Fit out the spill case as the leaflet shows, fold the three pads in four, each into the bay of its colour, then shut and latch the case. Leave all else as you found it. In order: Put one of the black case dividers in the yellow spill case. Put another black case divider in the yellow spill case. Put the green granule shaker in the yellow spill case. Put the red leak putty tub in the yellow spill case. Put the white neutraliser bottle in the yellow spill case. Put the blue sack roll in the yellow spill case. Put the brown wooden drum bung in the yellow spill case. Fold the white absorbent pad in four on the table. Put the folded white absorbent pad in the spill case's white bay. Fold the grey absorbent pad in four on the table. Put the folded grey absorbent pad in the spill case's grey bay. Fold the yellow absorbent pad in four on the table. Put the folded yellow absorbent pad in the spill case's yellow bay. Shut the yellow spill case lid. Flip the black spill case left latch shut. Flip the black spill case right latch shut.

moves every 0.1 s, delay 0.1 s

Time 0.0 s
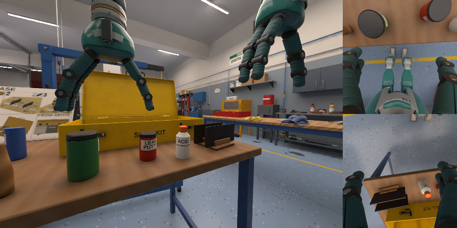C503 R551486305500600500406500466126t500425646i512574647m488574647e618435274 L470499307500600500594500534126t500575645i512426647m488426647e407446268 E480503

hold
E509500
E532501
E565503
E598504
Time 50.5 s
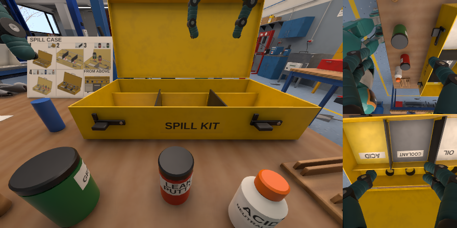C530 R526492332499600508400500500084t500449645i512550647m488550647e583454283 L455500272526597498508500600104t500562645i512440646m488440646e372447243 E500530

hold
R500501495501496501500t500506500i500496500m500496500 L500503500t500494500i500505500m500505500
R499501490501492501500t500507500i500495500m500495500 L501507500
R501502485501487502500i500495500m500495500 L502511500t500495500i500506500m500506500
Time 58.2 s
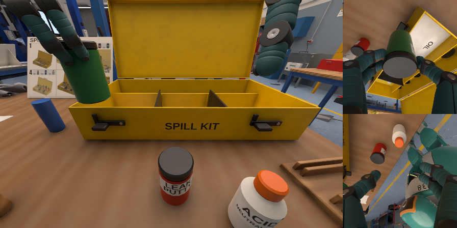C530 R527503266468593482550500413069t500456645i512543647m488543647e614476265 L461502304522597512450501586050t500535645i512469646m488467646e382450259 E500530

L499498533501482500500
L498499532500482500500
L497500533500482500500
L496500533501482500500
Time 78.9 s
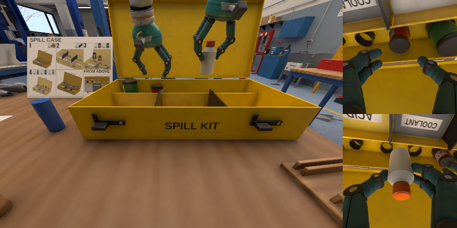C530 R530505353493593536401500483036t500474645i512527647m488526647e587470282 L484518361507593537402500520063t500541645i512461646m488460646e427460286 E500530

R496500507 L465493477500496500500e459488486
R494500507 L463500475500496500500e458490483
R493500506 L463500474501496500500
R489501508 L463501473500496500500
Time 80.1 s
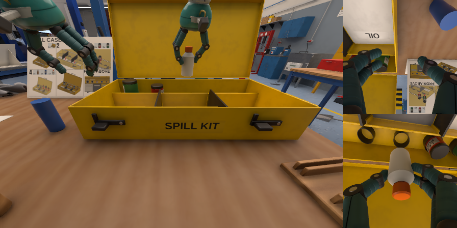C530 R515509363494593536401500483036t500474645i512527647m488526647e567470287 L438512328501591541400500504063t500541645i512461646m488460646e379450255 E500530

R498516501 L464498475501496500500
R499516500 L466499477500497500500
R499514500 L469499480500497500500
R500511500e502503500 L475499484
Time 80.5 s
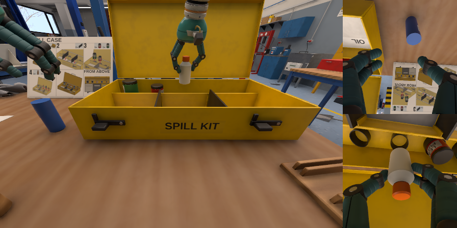C530 R513516364494593536401500483036t500474645i512527647m488526647e566474287 L422512317499591542400500498063t500541645i512461646m488460646e369448238 E500530

R501508500e502501500 L482499488500498500500
R500504500 L490500493
R500501500 L497500498
hold
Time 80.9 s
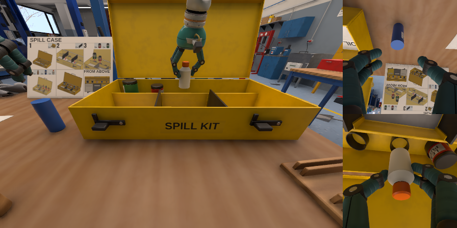C530 R513521364494593536401500483036t500474645i512527647m488526647e566475287 L412512311498591542400500494063t500541645i512461646m488460646e366446229 E500530

hold
R500503500 L500505502
R500508500 L500511504
R499514501 L501518506
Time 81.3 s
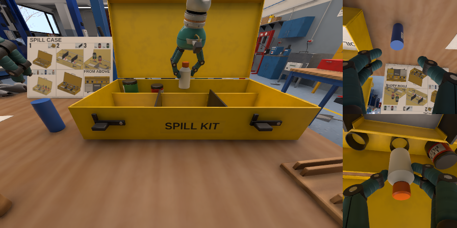C530 R513521364493593536401500483036t500474645i512527647m488526647e566475287 L412512311497591542400500494063t500541645i512461646m488460646e366447229 E500530

R499515501 L502522508
R500513501 L502524507
R501510500 L501524506
R501509500 L500524506
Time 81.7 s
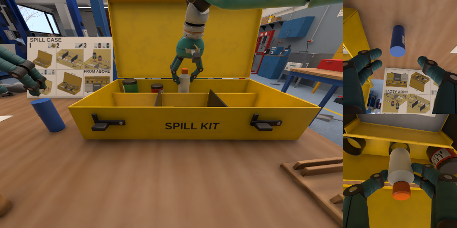C530 R513527364493593536401500483036t500474645i512527647m488526647e565478286 L412520314498591542400500494063t500541645i512461646m488460646e367450234 E500530

R500509500 L500523507e503507511
R500508500 L499521507e503505510
R500506500 L500518506
R500505499 L500514505
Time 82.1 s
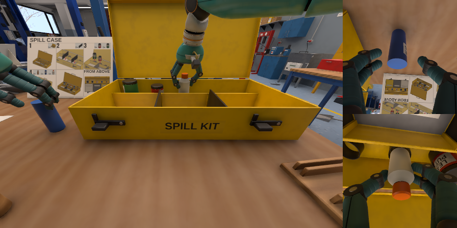C530 R513531365493593536401500483036t500474645i512527647m488526647e565480286 L412532317498591542400500494063t500541645i512461646m488460646e368453238 E500530

R499503499 L500509504
L500505502
hold
L500500500
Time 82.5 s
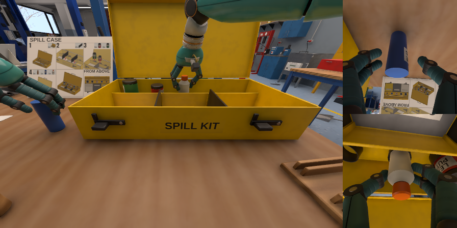C530 R513533364494593536401500483036t500474645i512527647m488526647e565481286 L412536319497591542400500494063t500541645i512461646m488460646e369455241 E500530

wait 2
R500502500
R500504500
R500505500
R500505500m500487496
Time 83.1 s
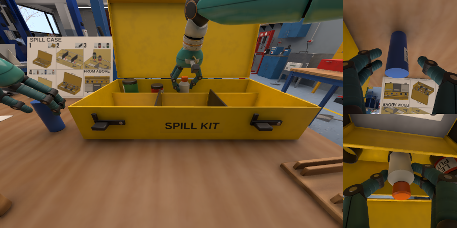C530 R513534364493593536401500483036t500474645i512527647m488526647e565482286 L412536319497591542400500494063t500541645i512461646m488460646e369455241 E500530

R501506500
R501507500
R501506499
R500505499
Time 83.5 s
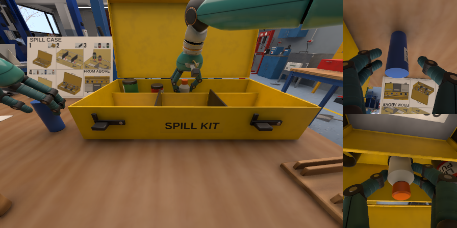C530 R513537364494593536401500483036t500474645i512527647m488525646e565483286 L412536319497591542400500494063t500541645i512461646m488460646e369455241 E500530

hold
hold
Rt500512496i500491498m500491497 L501500500
Rt500504499i500497499m500497499 L502500501
R500501499t500499500i500501500m500501500 L502499501
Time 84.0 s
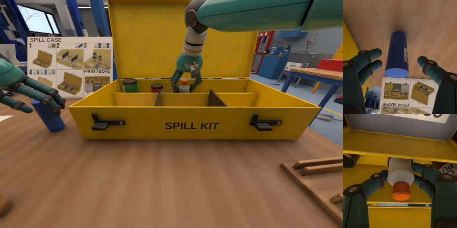C530 R513538364493593536401500483036t500473645i512527647m488525646e565484285 L412536319497591542400500494063t500541645i512461646m488460646e369455241 E500530

R500500499t500498500i500502500m500502500 L502499501
Rt500497500i500503500m500503500
Rt500496500i500504500m500504500
R500499500t500491500i500508500m500509500
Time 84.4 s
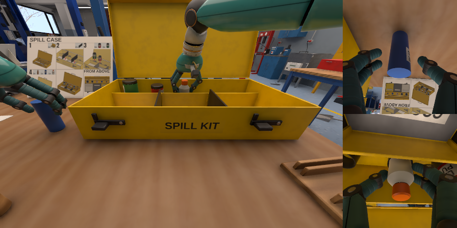C530 R513538364494593536401500483040t500471645i512529646m488528646e565484286 L413536319497591542400500494063t500541645i512461646m488460646e369456242 E500530

hold
hold
hold
Lt500495500i500505500m500505500
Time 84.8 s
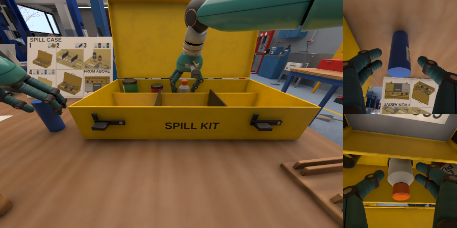C530 R513538364494593536401500483057t500462645i512536646m488536646e565484285 L413536319497591542400500494063t500541645i512461646m488460646e369455242 E500530

hold
Lt500495500m500505500
Lt500495500i500505500m500505500
Lt500495500m500505500
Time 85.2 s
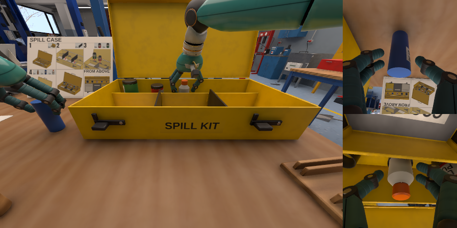C530 R513538364494593536401500483058t500462645i512537646m488537646e565484286 L413536319497591542400500494054t500536645i512465646m488465646e369455241 E500530

Lt500495500i500504500m500505500
Lt500495500i500504500m500505500
Lt500495500i500504500m500505500
Lt500495500i500504500m500505500
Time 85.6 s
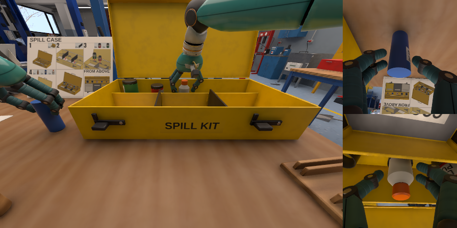C530 R513538364493593536401500483058t500462645i512537646m488537646e565484286 L413536319497591542400500494043t500530645i512470646m488470646e369455241 E500530

Lt500495500i500504500m500504500
Lt500495500i500504500m500504500
Lt500495500i500504500m500504500
Lt500501500i500504500m500499500
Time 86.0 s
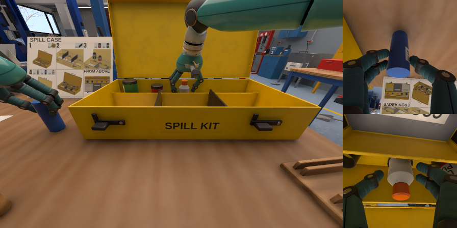C530 R513538364493593536401500483058t500462645i512537646m488537646e565484286 L413536319497591542400500494034t500525645i512474646m488474646e369455241 E500530

Li500500501m500499500
Lt500493498i500502500m500505499
Lt500487496i500507498m500509498
Lt500490497i500506498m500507498
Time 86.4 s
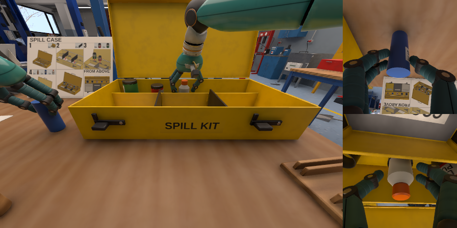C530 R513538364493593536401500483058t500462645i512537646m488537646e565484285 L413536319497591542400500494032t500524645i512475647m488475647e369455241 E500530

Lt500491497i500508498m500508498
Lt500490497m500509498
R500494500t500503500i500498500m500498500 Li500508498m500510498
R501483499t500506500i500496500m500496500 Lt500489497
R501469498t500502500i500498500m500498500 Li500509498
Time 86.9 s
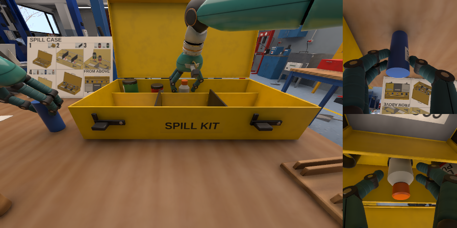C530 R513537364493593536401500483057t500462645i512537646m488536646e566483286 L413536319497591542400500494030t500523645i512476646m488475646e369456241 E500530

R500459498t500499500i500501500m500501500 Lm500510497
R498454494i500501500m500501500 Lt500488496
R494454488500499500500m500501500e504475501 Li500509497
R489464483500495500500e506480500
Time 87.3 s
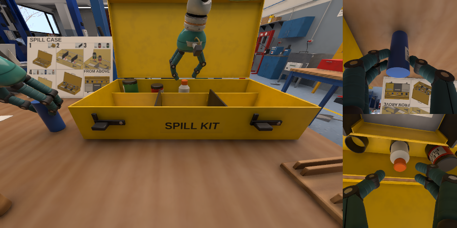C530 R513520363493593536401500483054t500464645i512535646m488535646e567476286 L413536319497591542400500494030t500523645i512476646m488475647e369455241 E500530

R484480477500488500500 Lt500487496m500511497
R480494472499484500500 L500501499i500509497
R477497470500482500500
R475500468500482500500 Lt500486495i500510497
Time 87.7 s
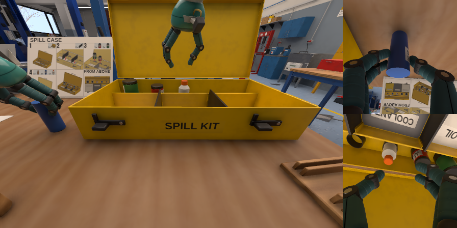C530 R506510353488593535405500468054t500464645i512535646m488535646e571471286 L413536319497591542400500494030t500523645i512476646m488476646e369456241 E500530

R474501467499482500500
R473501467499482500500 Lm500512497
R474501467500483500500 Lt500485495
R475501467500483500500
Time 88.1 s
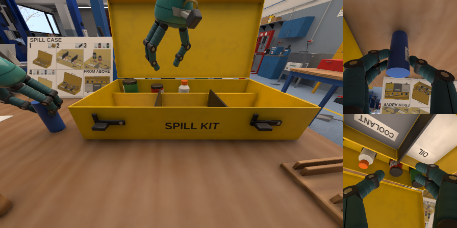C530 R496510340480593531416500446054t500464645i512535646m488535646e571473286 L413536319497591542400500494030t500523645i512476646m488475646e369456241 E500530

R475501468499482500500
R474502468499482500500
R473502469500482501500
R473502469500482501500
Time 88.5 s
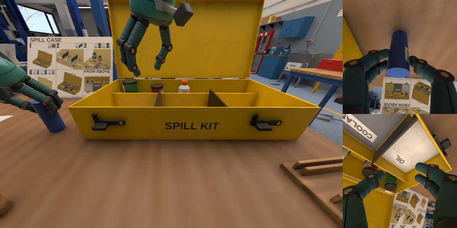C530 R483510323472593524436500423054t500464645i512535646m488535646e569475286 L413536319497591542400500494030t500523645i512476646m488475646e369456241 E500530

R474502469500483500500
R475502467500483500500
R476502466499482500500
R477502466499482500500
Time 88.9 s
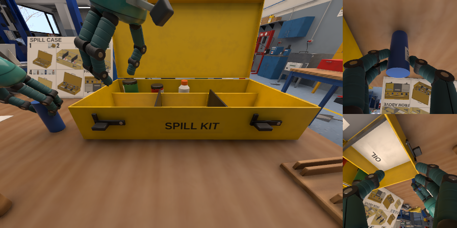C530 R471511309466593515459500409054t500464645i512535646m488535646e563476287 L413536319497591542400500494030t500523645i512476646m488475646e369456241 E500530

R477502466500483500500
R476502466500483500500
R475502467500482500500
R474501469500482501500
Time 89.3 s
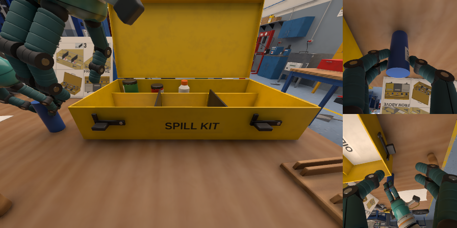C530 R461512293464593506485500401054t500464645i512535646m488535646e555478286 L413536319497591542400500494030t500523645i512476646m488475647e369456241 E500530

R474501470500482501500
R475502470500483500500
R475503471500483500500
R475508474500486500500
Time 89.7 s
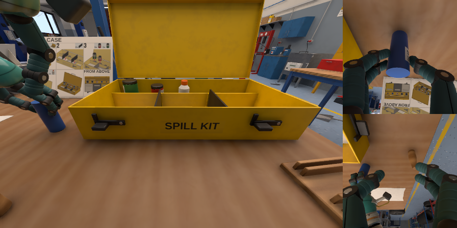C530 R450513279463593495512500401054t500464645i512535646m488535646e544478285 L413536319497591542400500494030t500523645i512476646m488475647e369456241 E500530

R476516478500492500500
R479519483
R485518488
R491512493
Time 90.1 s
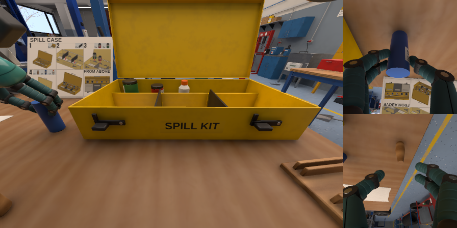C530 R440518270464593490526500403054t500464645i512535646m488535646e533480282 L413536319497591542400500494030t500523645i512476646m488475647e369456241 E500530

hold
hold
R500500500
hold
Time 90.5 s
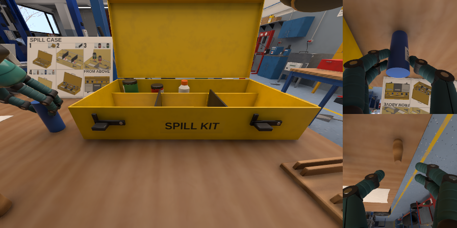C530 R437522268464593491526500403054t500464645i512535646m488535646e531482281 L413536319497591542400500494030t500523645i512476646m488475647e369456241 E500530

R500504500
R499510500
R498515499e500505499
R498519499
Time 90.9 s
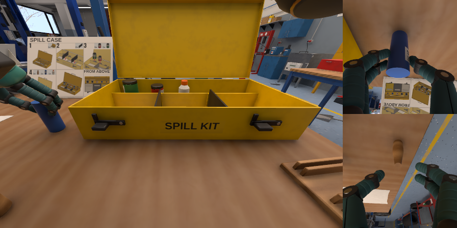C530 R437524268464593491526500403054t500464645i512535646m488535646e531483281 L413536319497591542400500494030t500523645i512476646m488475647e369456241 E500530

R498521500
R497522500
R496519501
R497516501
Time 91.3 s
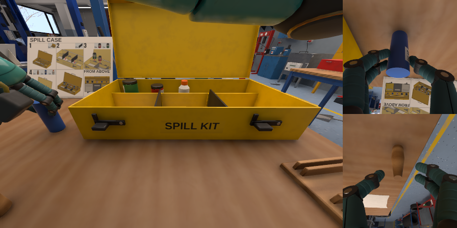C530 R435533267464593490526500403054t500464645i512535646m488535646e531487280 L413536319497591542400500494030t500523645i512476646m488475647e369456241 E500530

R498510500
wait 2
R500500500
Lt500486495m500513496
Rt500505500i500495500m500495500
hold
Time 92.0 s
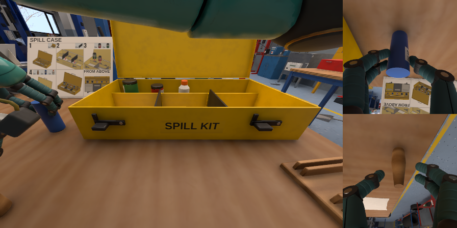C530 R434538267464593491526500403054t500464645i512535646m488535646e530489279 L413536319497591542400500494030t500523645i512476646m488475646e369456241 E500530

Rt500505500i500495500m500495500
Rt500505500i500495500m500495500
Rt500505500i500495500m500495500
Rt500505500i500495500m500495500
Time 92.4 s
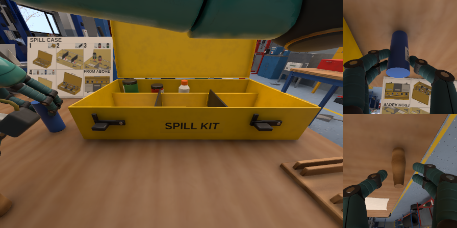C530 R434538267464593491526500403043t500469645i512530647m488530647e530489279 L413536319497591542400500494030t500523645i512476646m488476646e369456241 E500530

Rt500505500i500495500m500495500
Rt500505500i500495500m500495500
Rt500505500i500495500m500495500
Rt500505500i500495500m500495500
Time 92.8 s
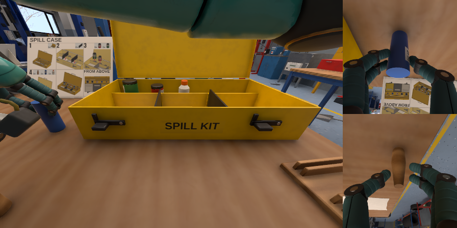C530 R434538267464593491526500403031t500476645i512524647m488524646e530489279 L413536319497591542400500494030t500523645i512476646m488476646e369456241 E500530

Rt500505500i500495500m500495500
Rt500505500i500495500m500495500
Rt500505500i500495500m500495500
Rt500505500i500495500m500495500
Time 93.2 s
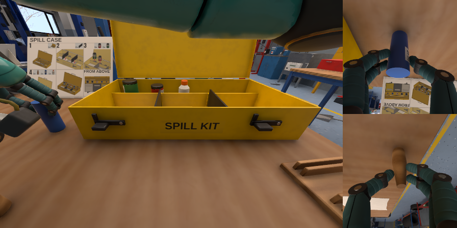C530 R434538267464593491526500403019t500482645i512518647m488518647e530489279 L413536319497591542400500494030t500523645i512476646m488476646e369456241 E500530

Rt500499500i500500499m500495500
Rt500499500m500495500
Rm500495500
Rm500495500
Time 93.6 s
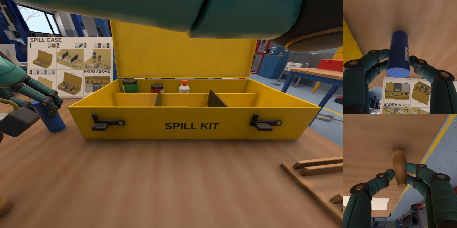C530 R434537267464593491526500403015t500482646i512517646m488512647e530489279 L413536319497591542400500494030t500523645i512476646m488476646e369456241 E500530

Ri500501501m500495500
Rm500495500
Rt500504499i500499500m500498499
R500494500t500509497i500495498m500496497 L500497500
